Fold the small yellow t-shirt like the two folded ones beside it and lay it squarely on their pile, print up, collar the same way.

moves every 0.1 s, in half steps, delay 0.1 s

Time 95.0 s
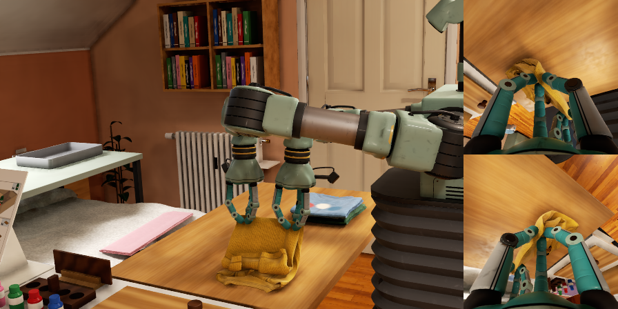C512 R530609566492600496451492413010t500487650i510508647m490508647e565562630 L503609581498600492549508587008t500511647i509491647m490491647e508536517

R504422505507500497500 L505422503505500496500
R506422506 L506422506
R507420509507500497500 L507420509504500498500
R509418512e503442499 L509418512504500498500
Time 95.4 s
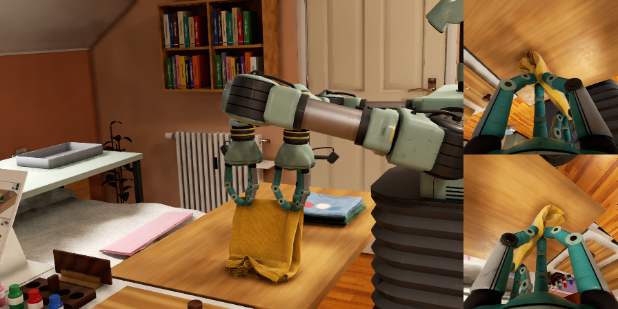C512 R530599566493600498451495413010t500487650i510508647m490508647e564555629 L503599582500600494549505587008t500511647i509491647m490491647e509531515

R511416516504502498500 L512416514505500499500
R515418518504500498500 L515418518504500498500
R516422521504502498500 L516422521504500498500
R516432524504500498500 L516430524504500498500
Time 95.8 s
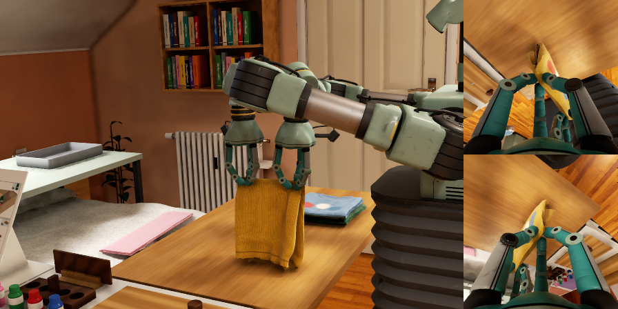C512 R532586569494600501451498413010t500487650i510508647m490508647e565545629 L504587584501600497549502587008t500511647i509491647m490491647e511524516

R517440526504500498500 L517440526
R518450532 L521450531503500499500
R522456537 L522456537
R527462544 L527462544
